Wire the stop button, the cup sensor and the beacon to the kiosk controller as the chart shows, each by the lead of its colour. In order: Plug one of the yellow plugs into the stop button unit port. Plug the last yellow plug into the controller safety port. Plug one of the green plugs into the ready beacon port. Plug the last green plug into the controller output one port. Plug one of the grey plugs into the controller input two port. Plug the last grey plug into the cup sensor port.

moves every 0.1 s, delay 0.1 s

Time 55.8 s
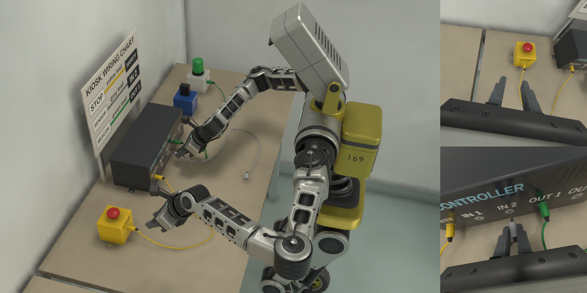C542 R461813583438577518527499596014e539756629 L453772467440575529543500590031e542729406

R491500502
R492500501
R492500503
R490500503
R488500504
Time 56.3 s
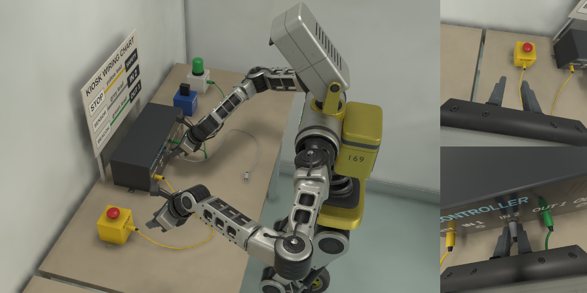C542 R457812584439577518527500596014e538756627 L453772467440574529543500590031e542729406

hold
hold
hold
R498500501
R501500500
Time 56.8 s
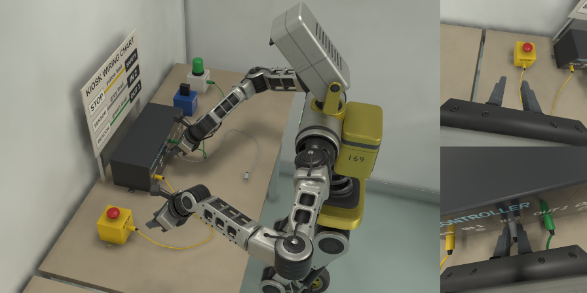C542 R456812584439577518527499596014e537756626 L453772467440574529543500590031e542729406

R502500499
hold
hold
R502500499500500500517
hold
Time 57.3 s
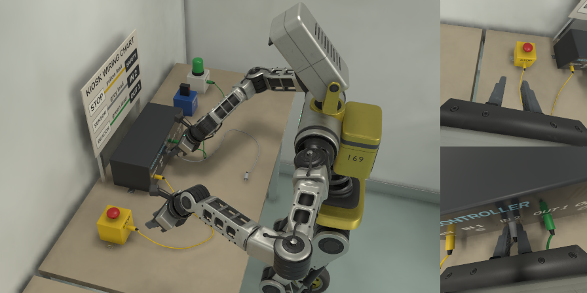C542 R456813584438576518527500596014e538756627 L452772467440575529543500590031e542729406

hold
R500500501
hold
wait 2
R510493498
R520486495500498500500
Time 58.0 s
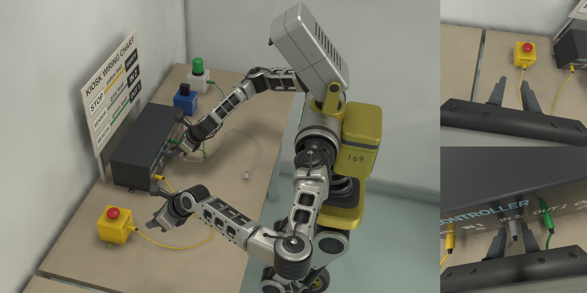C542 R456812584438576518527500596031e538756627 L453772467440575529543500590031e542729406

R528484492500490500500
R532487491500481499500e518487527
R535491491500475499500e523485530
R536493491500473500500e527487529
R537496491500472500500e529488527
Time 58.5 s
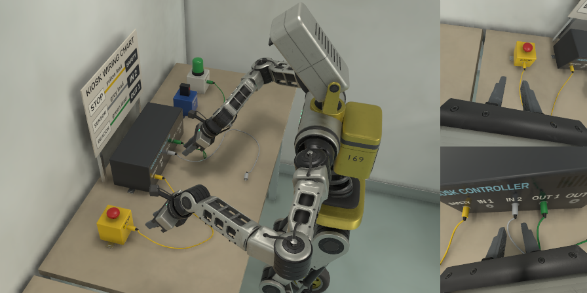C542 R471806580436577503504499600031e546751638 L453772467440575529543500590031e542729406

R537499492500472500500e528487524
R538501493499473500500
R538502493499473500500
R538503494500473499500
R539504495500472499500
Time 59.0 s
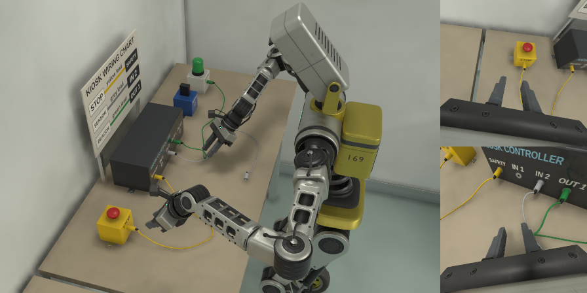C542 R491805576442576471455500589031e561745650 L453772467440575529543500590031e542729406

R539505495500472500500
R539505495500473500500e514481508
R540505495500473499500
R539504496500473500500
R536504497500475500500
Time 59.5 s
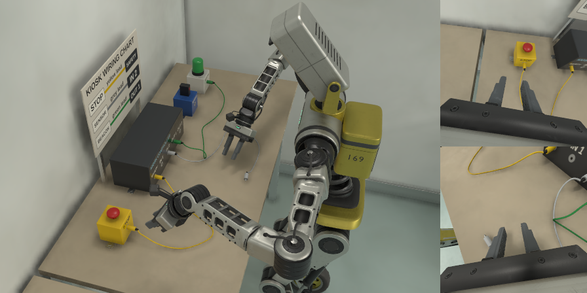C542 R512807573464577447417500556031e571736655 L453772467440574529543500590031e542728406

R533504497500477500500
R526504498500482500500
R519503499500487500500
R510502499500493499500
hold
